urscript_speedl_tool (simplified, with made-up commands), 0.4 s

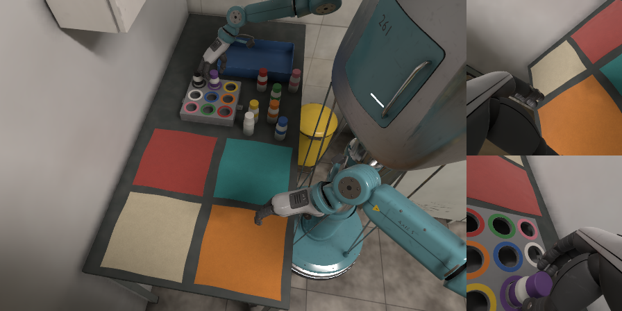R -74 782 867, -3 100 4, -85 -1 -52, 42, tips 14 18 124, 21 75 125, 4 75 125. L 119 683 261, 0 100 0, 100 0 3, 96, tips 15 12 123, 21 -106 124, 4 -106 125. Base. Camera 885, 0 84 54, 100 0 0

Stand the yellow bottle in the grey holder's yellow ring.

right: speedl(in_tool([0.000, -0.001, -0.021, 0.00, 0.00, 0.00]), a=5)
right: rq_move(139)
right: set_thumb([0.000, 0.000, 0.000])
right: set_index([0.000, 0.002, 0.000])
right: set_middle([0.000, 0.004, 0.003])
left: speedl(in_tool([0.000, 0.000, 0.000, 0.00, 0.00, 0.00]), a=5)
left: rq_move(0)
left: set_thumb([0.000, 0.000, 0.000])
left: set_index([0.000, 0.000, 0.000])
left: set_middle([0.000, 0.000, 0.000])
set_base([0.000, 0.000, 0.000])
